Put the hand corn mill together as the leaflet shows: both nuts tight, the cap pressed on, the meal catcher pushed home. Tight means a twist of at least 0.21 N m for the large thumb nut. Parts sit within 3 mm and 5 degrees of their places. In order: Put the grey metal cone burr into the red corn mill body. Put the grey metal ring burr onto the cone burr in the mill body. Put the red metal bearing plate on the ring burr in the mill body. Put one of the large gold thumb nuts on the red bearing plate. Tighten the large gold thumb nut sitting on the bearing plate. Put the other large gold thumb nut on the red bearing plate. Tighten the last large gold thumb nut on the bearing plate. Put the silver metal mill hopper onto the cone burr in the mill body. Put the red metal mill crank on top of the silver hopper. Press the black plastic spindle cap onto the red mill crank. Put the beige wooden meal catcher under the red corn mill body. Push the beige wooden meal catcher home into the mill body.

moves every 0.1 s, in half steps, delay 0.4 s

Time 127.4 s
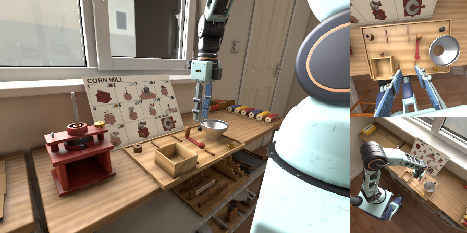C518 R528543402500600501564499577043e539410339

R573522527502510498500
R562536522502508498500
R543554517
R529568514
R518566509
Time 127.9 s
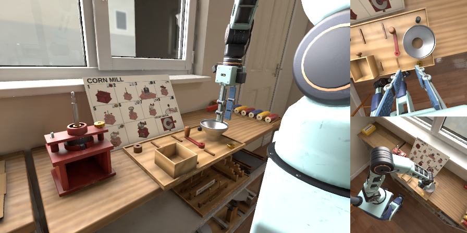C518 R551546410499600500573500568043e544413347

R515552506
R511538502
R508526501
R504512501
R500504500
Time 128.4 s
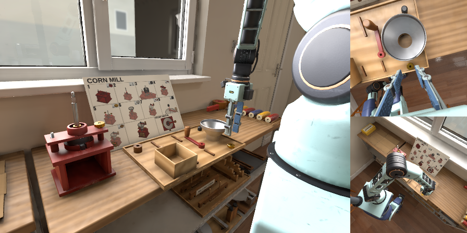C518 R560561414500600500575500566043e547421360

hold
R500500500
hold
R500506500
R500512500
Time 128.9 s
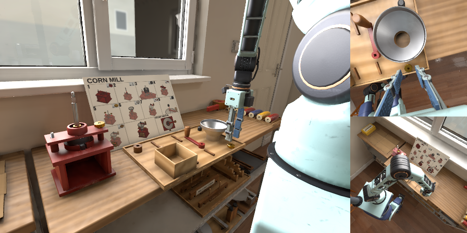C518 R562566414500600501575499566043e548424364

R500518500
R500522500500502500500
R500524498
R500524498
R500522498500500502500
R500518498
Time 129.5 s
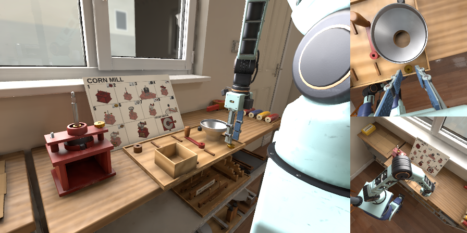C518 R562570414500600501575499566043e548426367

R502512500
R500506500
R498502500
hold
R500502498500500500460
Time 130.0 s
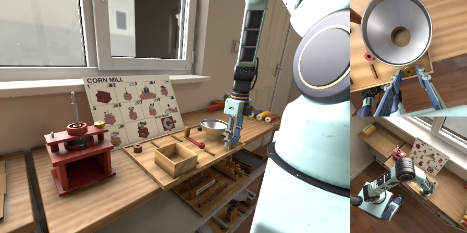C518 R562575414500600501576500565043e549429370

R500502498500500500460
R500500500500500500460
R500498500500500500468
R500500500
hold
hold
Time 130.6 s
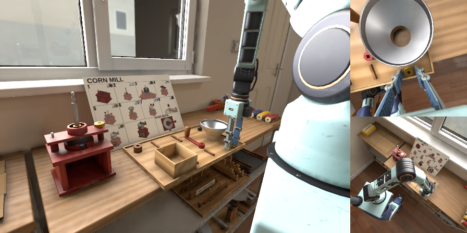C518 R562576414500600501576500565029e550429370

hold
R500496500
R500490502
R500478500500494500500
R502464500500486500500
R502444500500480498500
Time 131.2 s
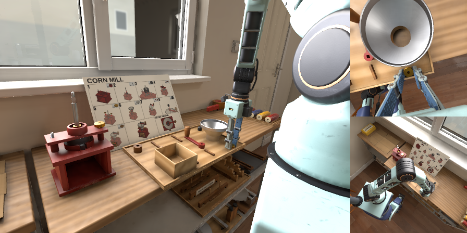C518 R562576414500600501576500565028e550429370

R498428498500476498500
R482430489500470500500
R468444479498466500500
R451462471498462500500
R438474466498462500500
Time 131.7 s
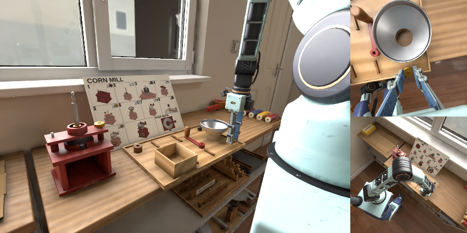C518 R562565414500600501567499574028e550422362

R433480460500462500500
R433482460500462500500
R431482463500462500500
R433482464498462500500
R431482463498462500500
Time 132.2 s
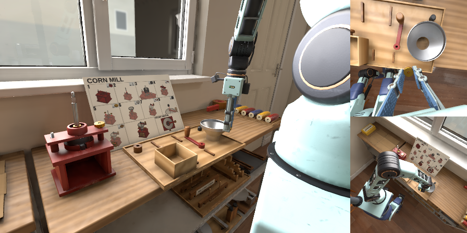C518 R549553407500600501539499592028e547414349

R433482460498462500500
R435482462500462500500
R435480462500462502500
R435480462498462502500
R433480464498462500500
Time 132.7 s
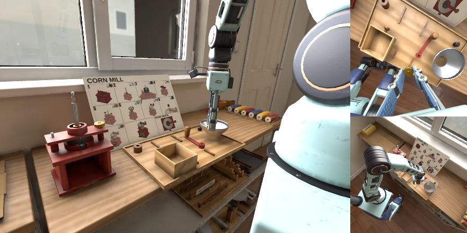C518 R532549397500600501507499600028e544410342

R436482466498462500500
R434482466500462502500
R436482466500462502500
R435482464498462500500
R435482464498462500500
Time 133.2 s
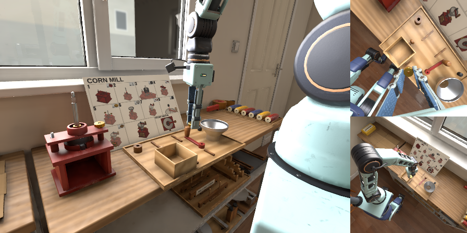C518 R514543386500600501470499596028e542408334

R437480462500462500500
R433480462500462502500
R431482463500462502500
R431488463498462500500
R431494461498462500500
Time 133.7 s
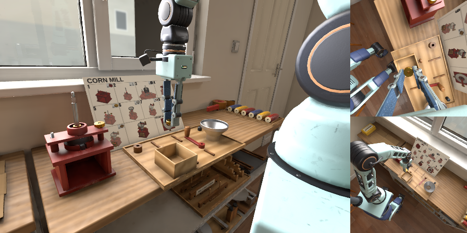C518 R494538375499600500435500576028e539407329

R429498461500462500500
R431498461500462500500
R431496461500462502500
R429494461498462502500
R429496461498462502500
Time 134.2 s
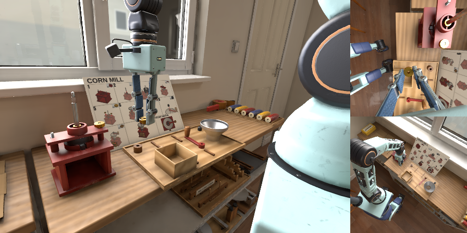C518 R477534366499600500414500551028e534408329

R429498461500462500500
R429498459500462500500
R429496459500464502500
R431494461500462502500
R431494461500460502500
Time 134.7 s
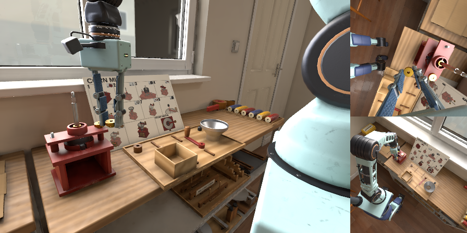C518 R456533353500600499401500512028e523412332

R431496477498462502500
R435498498498464500500
R444504529500464500500
R451510548500466502500
R464512550500470502500
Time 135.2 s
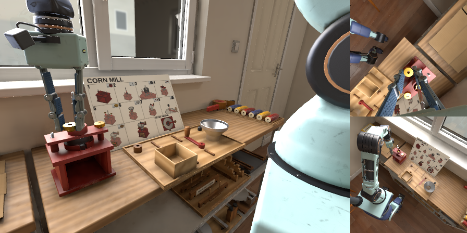C518 R438532343500600500402500479028e514417334

R474512541500476502500
R484514525500484502500
R492516513500490502500
R497512507
hold
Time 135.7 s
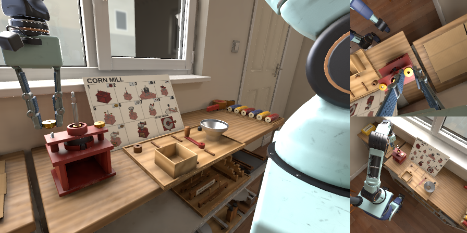C518 R423534351501600499415500447028e503429343

hold
hold
R500502498
R500504498
R500506498502500498500
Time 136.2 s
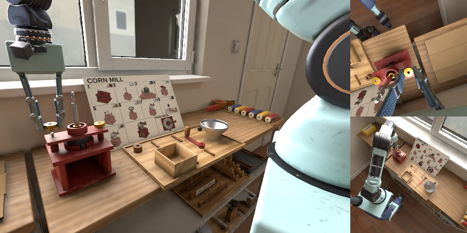C518 R422537354500600499419499441028e502431344

R498506498
R498506498500500500500
R500504500
R500504500
R500506500
R500506500
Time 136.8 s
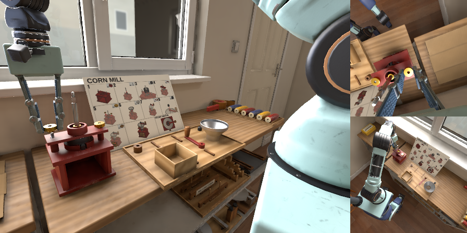C518 R421538354500600499419500441028e501432344

R500504500
R498506500
R498506500
hold
R498500498
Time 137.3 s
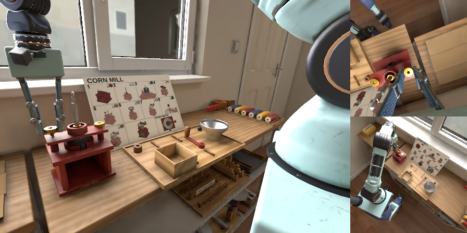C518 R422539354500600499419500441028e500432344

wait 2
R498504500
R498506500
R498506500
R498504498
hold
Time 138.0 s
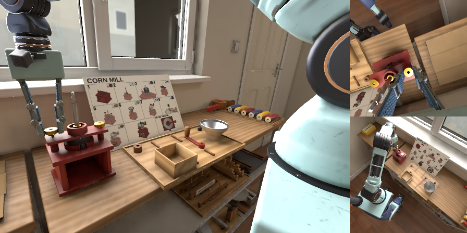C518 R422541354501600499419500441028e500432344

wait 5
R498504498500544502500
R498504498500588502500e491490469
R498504498500604500500
R498504498500606500500
R498504498500608502500
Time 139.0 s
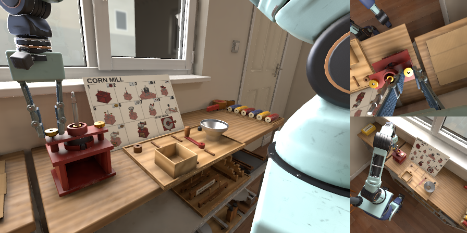C518 R422541354500600499417500445028e500432343

R498504498500606500500
R498504498500606500500
R497504496502606500500
R497504496502606500500
R497504496500604502500
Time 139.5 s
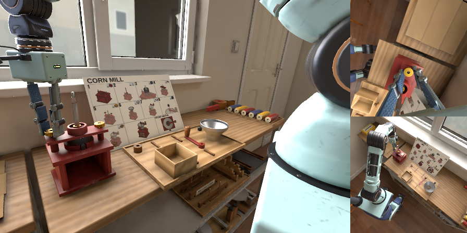C518 R421541354499600500404500529028e498430337

R498502498500606502500
R498502498500606500500
R498502498500608500500
R498502498500606500500
R498502498500604500500
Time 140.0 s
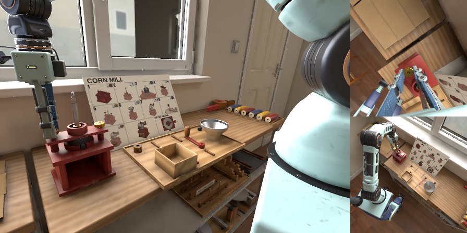C518 R422541355499600501481499598028e495429328

R498502500502608502500
R498502500502606502500
R498502500500604500500
R498502500500604500500
R498502500500606500500
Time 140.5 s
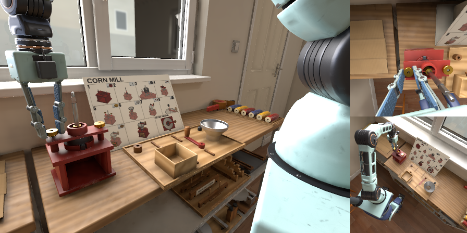C518 R422541355501600501573499568028e492430321

R498502500502606500500
R498502500502606500500
R498502500502606502500e486510464
R498502500500604502500
R498502500502606500500
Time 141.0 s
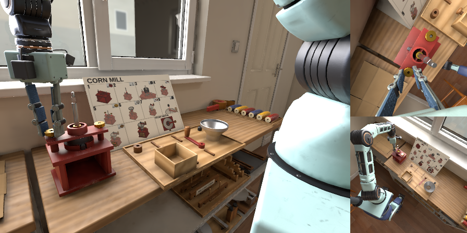C518 R423541355501600500599499485028e490431315

R500502498502606500500
R500502498502604500500
R500500500500598500500
R500500498500560500500
hold
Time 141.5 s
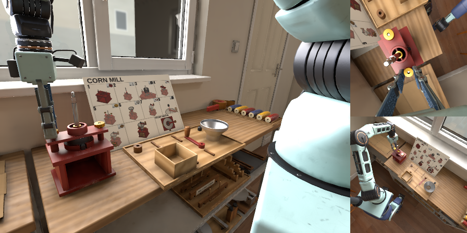C518 R423542354501600499532499405028e485435306

hold
hold
R500500498500500500515
R500500498500500500508
hold
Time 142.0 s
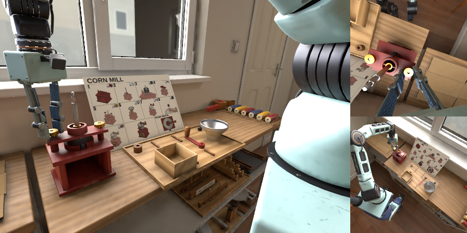C518 R422542354501600499476499403028e484437303

R500500502
hold
hold
hold
R500500500500456500500
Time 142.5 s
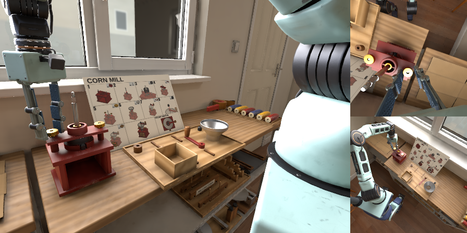C518 R422542353501600499475499403036e484437302

R500500500500412500500
R500500500500398500500
R500500500500396500500
R502500500500396500500
R502500500500396500500
R500500500498396500500
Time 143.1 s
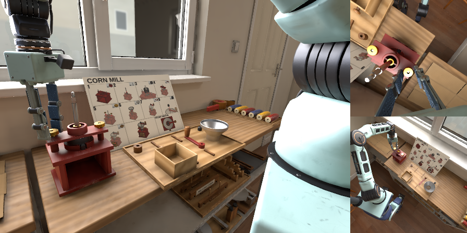C518 R422542354501600499508499400036e485436305

R500500500498396500500
R498500502500396500500
R500500500500396500500
R500500500500396500500e507496521
R500500500500396500500
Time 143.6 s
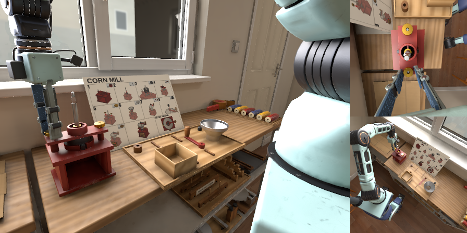C518 R423542354501600500588499452036e489432312

R500500500500398500500
R500500500500396498500
R500500500500396498500
R500500500500398500500
R500500500498396500500
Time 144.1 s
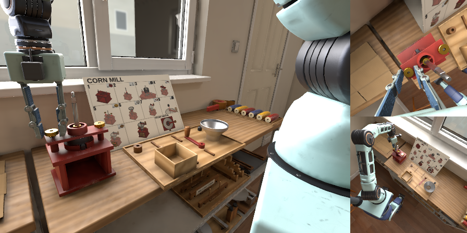C518 R422542355500600501588499547036e491430319

R500500500498396498500
R500500500500398500500
R500500500500398500500
R502498502500396500500
R500500502500398500500
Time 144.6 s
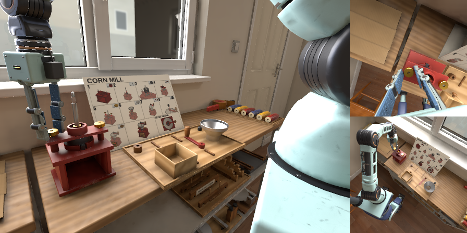C518 R422542355500600501499499600036e495430328

R500500500500396500500
R500500500500396498500
R498500500500396498500
R498500500498396500500
R500502500498398500500
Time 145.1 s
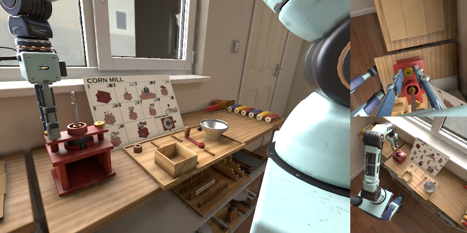C518 R421542354499600500416499555036e497430336

R502502500500398500500
R502500500500396500500
R500498500500402500500
R500500500500442500500
R500502498500480500500
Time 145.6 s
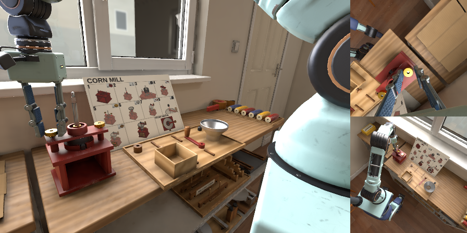C518 R422542354500600499408500460036e500432343

hold
hold
R500500500498502500464
hold
hold
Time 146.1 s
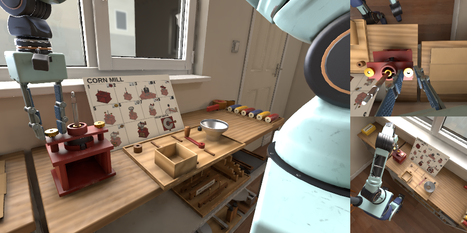C518 R422542353500600500445500417036e501433347

hold
hold
R500498500500500500500
hold
hold
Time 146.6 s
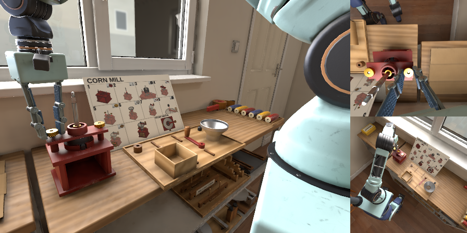C518 R422542354500600499444500417029e501433347

R500498500500544500500
R498498500500588500500
R498498500500602500500
R498498500500604500500
R498498498502602500500
R498498498502604500500e488490463
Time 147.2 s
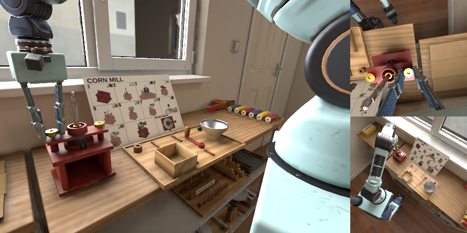C518 R422542354500600499420500440028e500433345

R498498500502604500500
R500498500502602500500
R500498500500604500500
R500498498500602500500
R500498498502604500500
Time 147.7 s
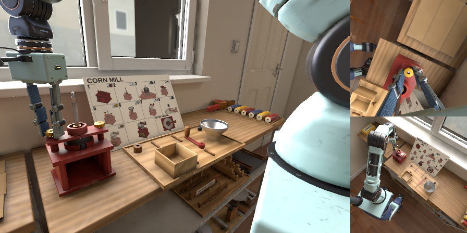C518 R421542354500600500406500533028e497430337

R500498498502604500500
R500498500500604500500
R500498500500602500500
R500498500502604500500
R500498500502604500500
